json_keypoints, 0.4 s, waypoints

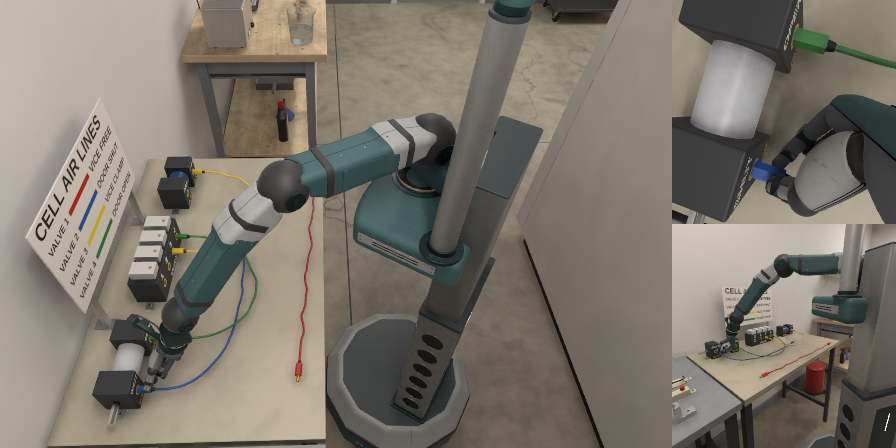R 407 638 53, 5 84 -54, 27 -53 -81, 0, tips 12 39 122, 16 62 126, 7 45 62. Base. Camera -171 784 1107, 33 -57 -75, -86 -52 1
{"arm": {"points": [400.9, 537.3, 117.0, 403.9, 643.7, 60.6, 409.2, 633.1, 44.5], "thumb": [12.4, 39.4, 122.2], "index": [16.1, 62.2, 125.8], "middle": [6.6, 44.6, 62.2]}, "base": [0.0, 0.0, 0.000]}

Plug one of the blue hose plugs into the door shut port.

{"arm": {"points": [403.1, 538.6, 119.5, 404.6, 646.7, 65.6, 411.8, 632.1, 43.6], "thumb": [12.8, 31.0, 122.6], "index": [16.2, 68.8, 125.7], "middle": [6.4, 44.7, 63.0]}, "base": [0.0, 0.0, -0.001]}
